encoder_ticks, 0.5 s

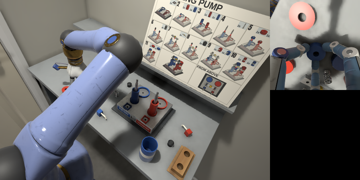R joints -164 -63 -107 106 -66 68 76, 442 248 18, 0 1 -100, 100 8 0, 33, tips 0 -21 146, 22 13 146, -23 15 146. Torso joints 530. Base. Camera 105 -231 589, 61 32 -73, 54 -84 8
182,1334,833,3250,1296,2822,2912,33,0,-21,146,22,13,146,-23,15,146,530,0,0,2048

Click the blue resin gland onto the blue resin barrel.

200,1364,878,3240,1336,2861,2909,19,0,0,136,-2,-1,132,3,-2,131,528,0,0,2048
